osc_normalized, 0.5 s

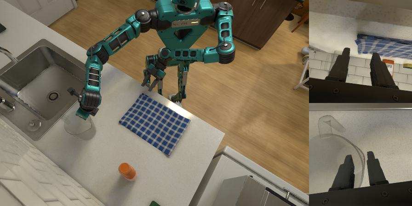R 468 -578 131, -18 -39 -90, -85 53 -6, 27. L 328 -250 57, 52 -62 -59, 77 64 -1, 41. Camera 865 -345 933, -44 12 -89, 19 98 4

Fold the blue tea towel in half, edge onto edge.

[-0.040, 0.046, 0.268, -0.058, 0.037, 0.197, 0.42, 0.000, 0.000, 0.000, 0.000, 0.000, 0.000, 0.14]
